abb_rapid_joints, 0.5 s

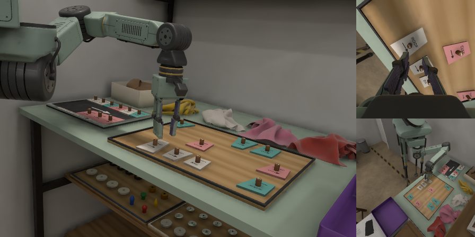R joints -70 108 79 132 69 86 28, 568 7 70, 0 1 -100, 100 -1 0, 32. Torso joints 543. Base. Camera 248 -710 319, 43 86 -26, 90 -42 9
MoveAbsJ [-70.3,108.0,79.0,131.8,69.5,86.4,28.0], vmax, fine, tool0;
g_MoveTo 31.6;
Set_torso [542.6];
Set_base [0.0,0.0,0.0];

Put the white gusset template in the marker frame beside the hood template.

MoveAbsJ [-61.5,106.8,81.7,129.3,72.0,85.5,22.2], vmax, fine, tool0;
Set_base [-0.2,-0.1,0.0];
